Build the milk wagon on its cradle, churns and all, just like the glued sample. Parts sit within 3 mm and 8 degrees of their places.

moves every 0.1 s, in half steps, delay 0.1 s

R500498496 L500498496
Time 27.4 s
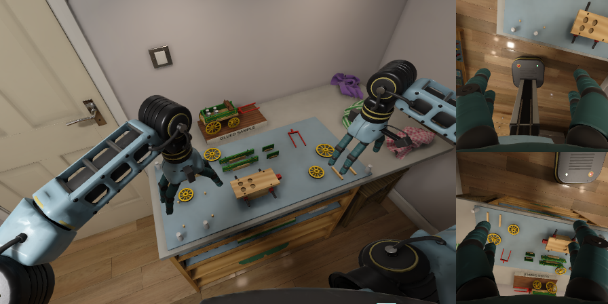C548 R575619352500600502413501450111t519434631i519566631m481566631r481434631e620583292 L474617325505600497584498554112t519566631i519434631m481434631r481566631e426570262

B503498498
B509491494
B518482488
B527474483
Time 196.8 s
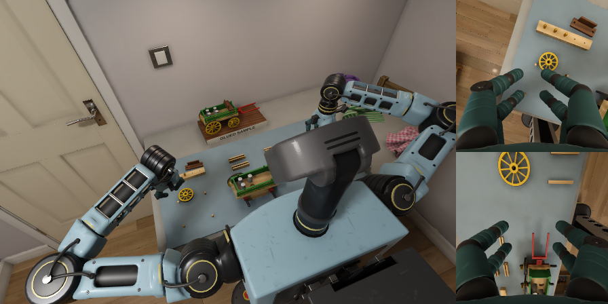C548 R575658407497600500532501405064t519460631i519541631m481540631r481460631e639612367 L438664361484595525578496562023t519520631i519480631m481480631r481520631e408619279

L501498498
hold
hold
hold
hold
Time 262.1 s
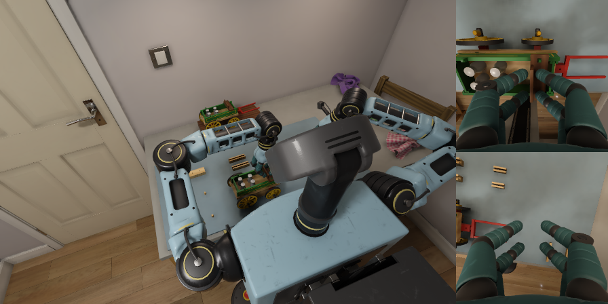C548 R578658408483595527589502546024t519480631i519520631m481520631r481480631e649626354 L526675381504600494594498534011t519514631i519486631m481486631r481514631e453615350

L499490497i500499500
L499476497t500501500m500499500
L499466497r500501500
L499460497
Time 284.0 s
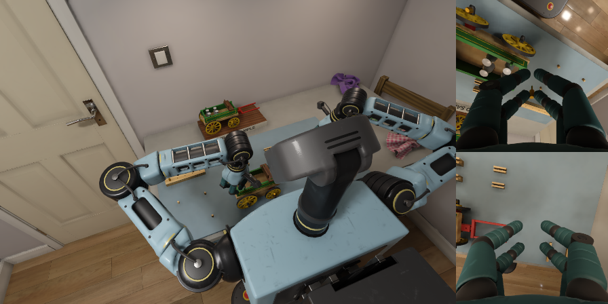C548 R578658408484595527589502546024t519480631i519520631m481520631r481480631e649626354 L492667357486598513424498435004t519510631i519490631m481490631r481510631e429614335

L548554464498554499500
L526570481499538497500m500506498
L508572494499524497500
L501564503r500493498
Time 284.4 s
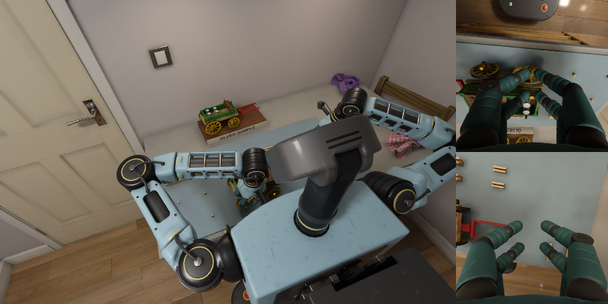C548 R578658408483595527589502546024t519480631i519520631m481520631r481480631e649626354 L501677353490598516408497462004t519510631i519490631m481490631r481510631e432619339

L499548504
L499534504500502500500
L497520501
hold
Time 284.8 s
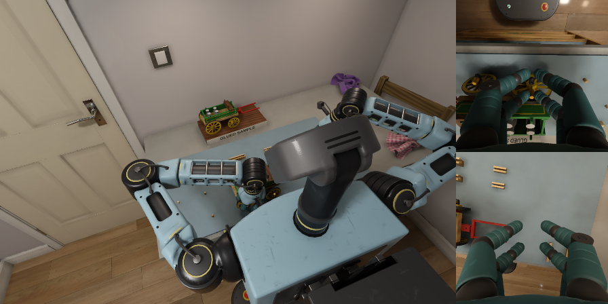C548 R578658408483595527589502546024t519480631i519520631m481520631r481480631e649626353 L501685354491598516406497465004t519510631i519490631m481489631r481510631e432623339

hold
hold
Lm500507497
hold
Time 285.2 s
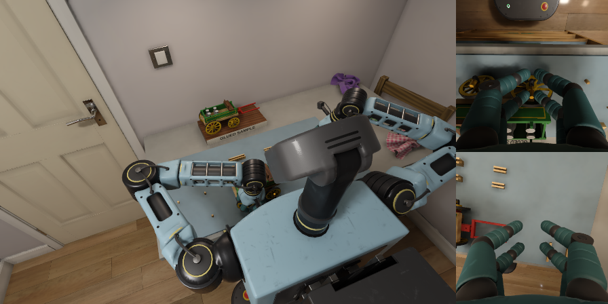C548 R578658408483595527589502546024t519480631i519520631m481520631r481480631e649626353 L501686354491598516406497466004t519510631i519490631m481489631r481510631e432623339

L501498498r500494497
L501500498
L501502498m500507498
L499506497r500493497
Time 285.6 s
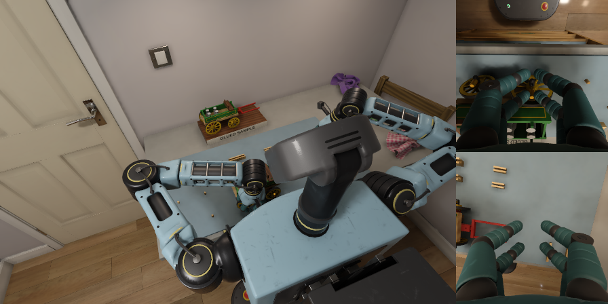C548 R578658408483595527589502546024t519480631i519520631m481520631r481480631e649626353 L501686355491598516406497466004t519510631i519490631m481490631r481510631e433623339

hold
Lm500508497
hold
hold
L499502497501500498500
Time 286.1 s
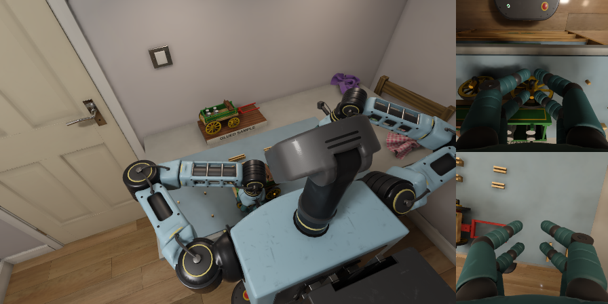C548 R578658408483595527589502546024t519480631i519520631m481520631r481480631e649626353 L501687354491598516406497466004t519510631i519490631m481490631r481510631e432623339

L499502497503500497500
hold
L499502497
hold
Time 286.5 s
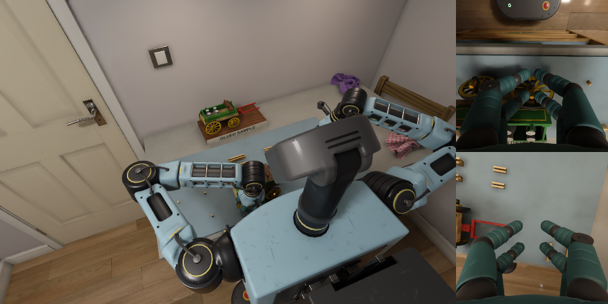C548 R578658408483595527589502546024t519480631i519520631m481520631r481480631e649626353 L501687354492598517406499466004t519510631i519490631m481490631r481510631e432624339

L499500497
hold
hold
hold
L499506497
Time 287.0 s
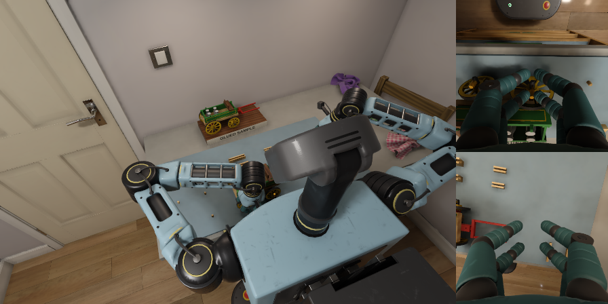C548 R578658408483595527589502546024t519480631i519520631m481520631r481480631e649626353 L501688354492598517406499466004t519510631i519490631m481490631r481510631e432624339

L499512497503500499500
L499516497504500499500m500508496
L499516497504500499500r500492497
hold
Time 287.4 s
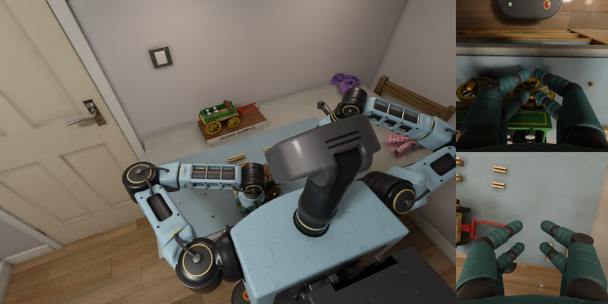C548 R578658408483595527589502546024t519480631i519520631m481520631r481480631e649626353 L501690355493598519406500465004t519510631i519490631m481490631r481510631e432625339

hold
hold
L499500497m500508497
Lr500492498
Lt500506499i500494500m500502497r500498498
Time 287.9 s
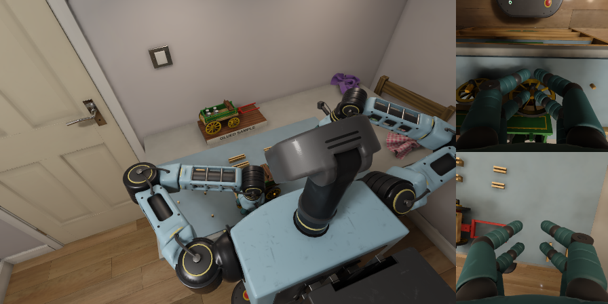C548 R578658408483595527589502546024t519480631i519520631m481520631r481480631e649626353 L501691354493598520406500466004t519510631i519490631m481490631r481510631e432625339

Lt500506500m500500498r500499498
Lm500500498r500500498
Lm500499499r500501499
Lr500502499
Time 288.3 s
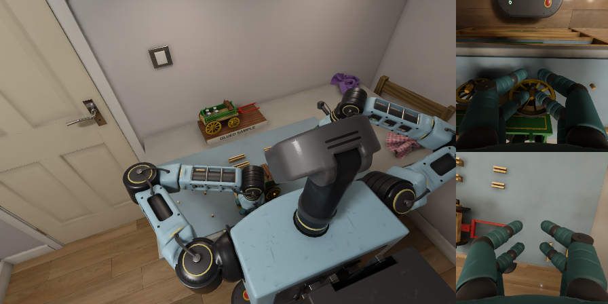C548 R578658408483595527589502546024t519480631i519520631m481520631r481480631e649626353 L501691354493598520406500466015t519516631i519485631m481488629r481511630e432625339

L499498497m500498500r500502500
L499494497m500497501r500503501
L499484497m500497502r500503501
L499472497m500497502r500503501
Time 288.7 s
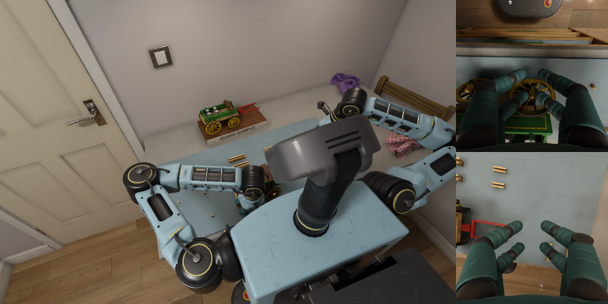C548 R578658408483595527589502546024t519480631i519520631m481520631r481480631e649626353 L501690354493598520406500466015t519516631i519484631m481486630r481514630e432625339

L499462497
L498458499
L498470499
hold
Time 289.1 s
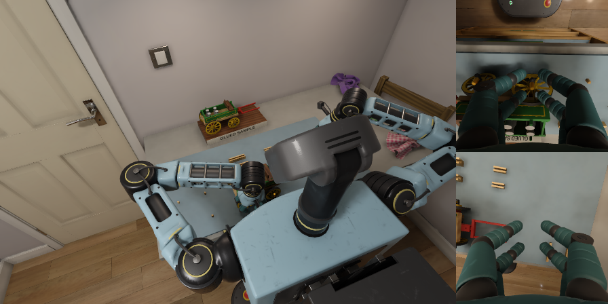C548 R578658408483595527589502546024t519480631i519520631m481520631r481480631e649626353 L501685354493598520406500466015t519516631i519484631m481484631r481516631e431622338

hold
hold
L501482498t500503500i500497500m500498500r500503500
L501462496
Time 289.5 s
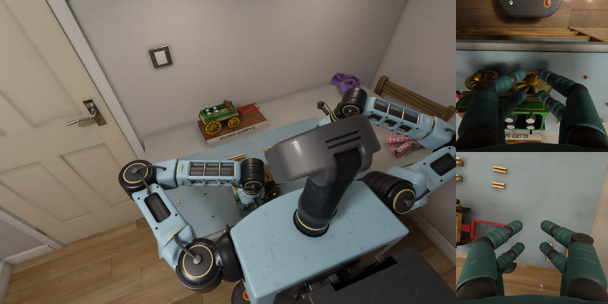C548 R578658408483595527589502546024t519480631i519520631m481520631r481480631e649626353 L500683355493598520406500466016t519516631i519484631m481484631r481516631e431621338

L501434496m500498500
L499418496
L498420495
L498436495
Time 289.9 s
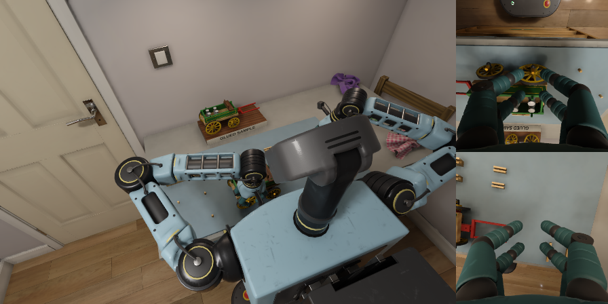C548 R578658408483595527589502546024t519480631i519520631m481520631r481480631e649626353 L501670354493598520406500465021t519519631i519481631m481482631r481519631e431615337

L499462496e502474494
Le501488498
L499494497
hold
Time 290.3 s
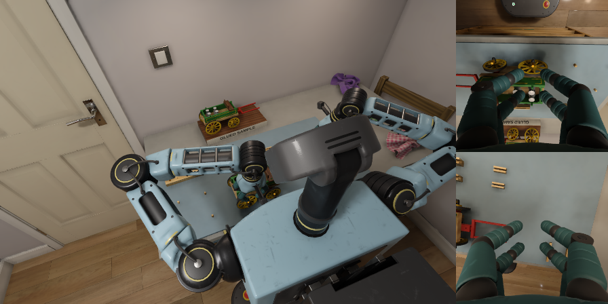C548 R578658408483595527589502546024t519480631i519520631m481520631r481480631e649626353 L501665354493598520406500466021t519519631i519481631m481482631r481519631e431612336

hold
B500499500
B500491500
B501479501
B501470501
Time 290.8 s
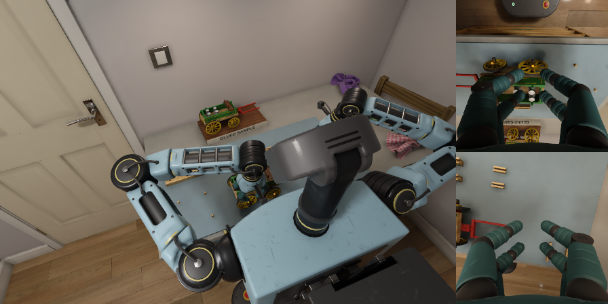C548 R579658409484595528589502546024t519480631i519520631m481520631r481480631e653626355 L502665355493598520406500465021t519519631i519481631m481482631r481519631e435613338

B501470501
B501480501
hold
hold
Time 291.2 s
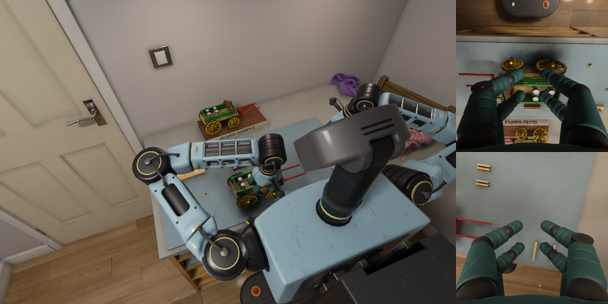C548 R592659414483595527588503547024t519480631i519520631m481520631r481480631e661625359 L514665359492598519406499465021t519519631i519481631m481482631r481519631e443613340

hold
hold
hold
hold
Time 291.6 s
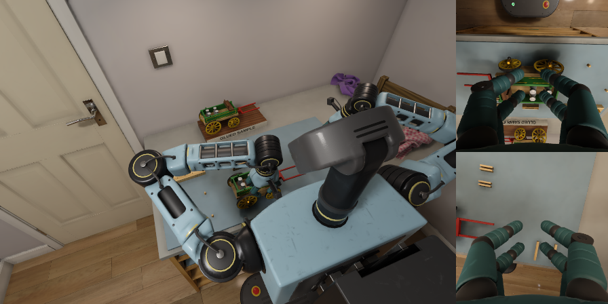C548 R589658413483595527588502547024t519480631i519520631m481520631r481480631e661626358 L512665358493598520406500465021t519519631i519481631m481482631r481519631e443613341

hold
hold
L478504503500496500500
L462508512500488500500
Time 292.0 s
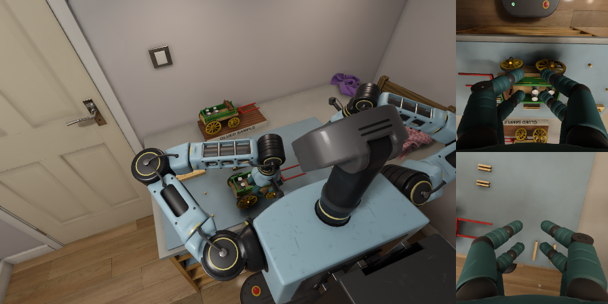C548 R589658413483595527588502547024t519480631i519520631m481520631r481480631e661626359 L512665359493598520406500465021t519519631i519481631m481482631r481519631e442613340

L437514522500464500500
L421516527500440500500
L419518527500420500500
L429516522500410500500
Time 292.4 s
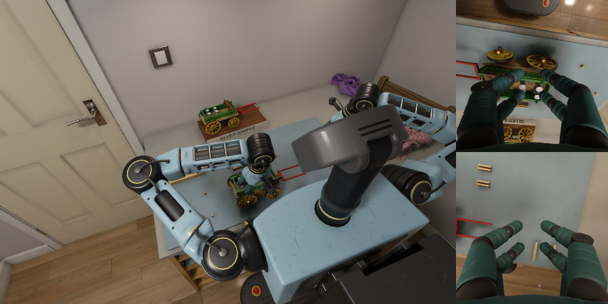C548 R589658413483595527588502547024t519480631i519520631m481520631r481480631e661626358 L501667362489598517417500444021t519519631i519481631m481482631r481519631e435616333

L436514520500406500500
L440512521498404499500
L440512521498404499500e483502477
L438514521500404500500e485502478
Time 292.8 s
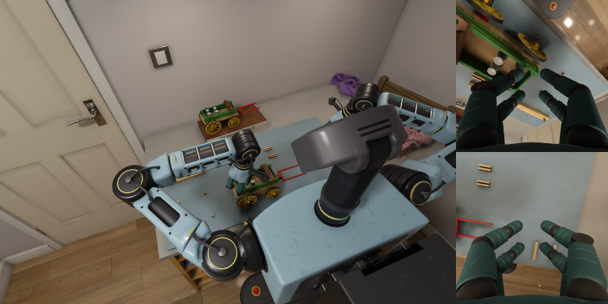C548 R589658413483595527588502547024t519480631i519520631m481520631r481480631e661626358 L491670363483598509454500411021t519519631i519481631m481482631r481519631e432617330

L435514522500406500500e486504478
L435514522500406500500e485508478
L436514520500406500500e486506478
L438512519500404500500
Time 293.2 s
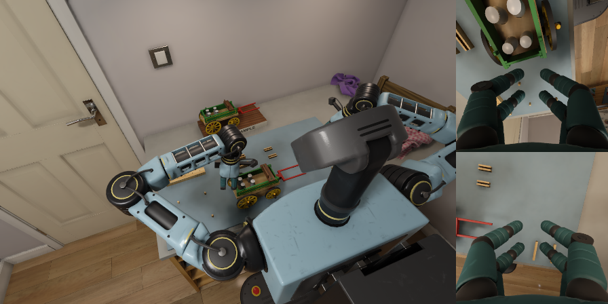C548 R589658413483595527588502547024t519480631i519520631m481520631r481480631e661626358 L481673365482598495517498402021t519519631i519481631m481482631r481519631e428618325

L438512519500404500500
L441512517502404501500
L438512519502404501500
L438512521502406501500
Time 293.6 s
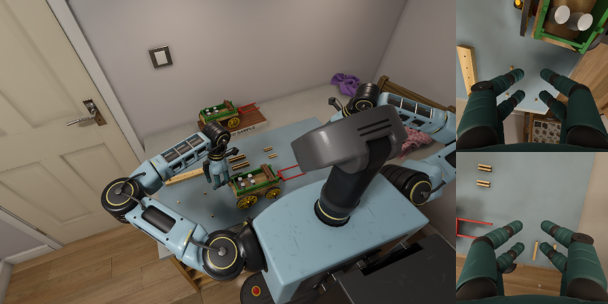C548 R589658413483595527588502547024t519480631i519520631m481520631r481480631e661626358 L474675367487598487563498423021t519519631i519481631m481482631r481519631e427619322

L436512520502406501500
L436512520502406501500
L436512520502404501500
L438512519502404501500e492500480
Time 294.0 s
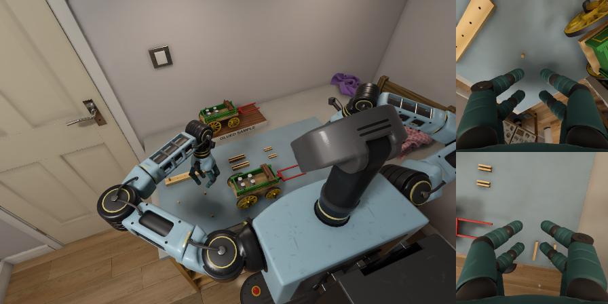C548 R589658413483595527588502547024t519480631i519520631m481520631r481480631e661626358 L465677372498598482597498477021t519519631i519481631m481482631r481519631e424622317

L438512519502404501500
L438512521502406501500
L438512521502406501500
L438514521502406501500
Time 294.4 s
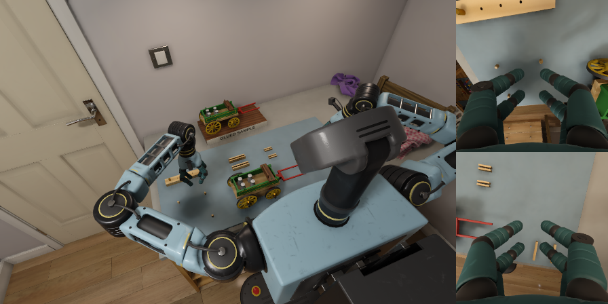C548 R589658413483595527588502547024t519480631i519520631m481520631r481480631e661626359 L457679378507598484596498528021t519519631i519481631m481482631r481519631e423622315

L438512519502404501500
L440512519501404503500
L438512519501404503500
L438512519501404503500
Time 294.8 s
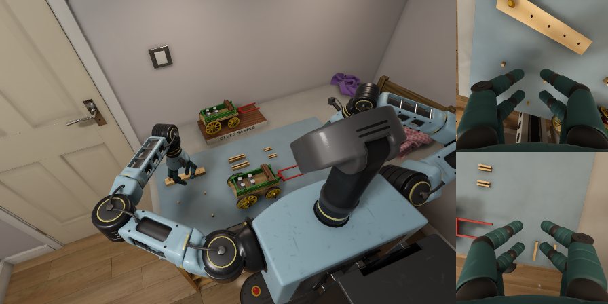C548 R589658413483595527588502547024t519480631i519520631m481520631r481480631e661626359 L445682386515598491559498580021t519519631i519481631m481482631r481519631e422624313

L438512519501406503500
L438514519501406503500e499498496
L431518521501406503500
L424522524501412503500
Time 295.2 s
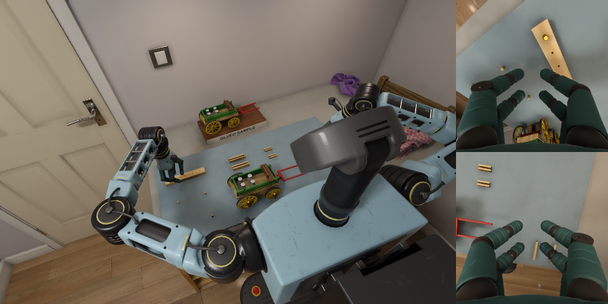C548 R589658413483595527588502547024t519480631i519520631m481520631r481480631e661626359 L434684391517599499513498599021t519519631i519481631m481482631r481519631e422625312

L426530523501432503500
L434538519501456503500
L456540512501478503500
L477536507
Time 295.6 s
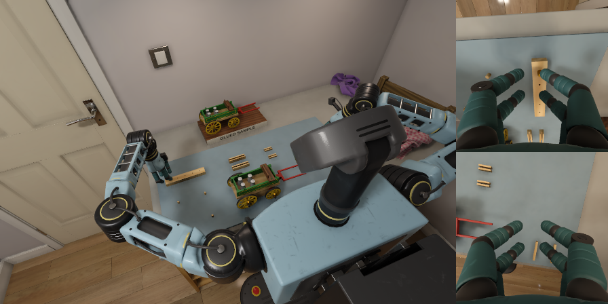C548 R589658413483595527588502547024t519480631i519520631m481520631r481480631e661626358 L420689397515599506469498595021t519519631i519481631m481482631r481519631e423626315

L491522501
hold
L501502498
hold
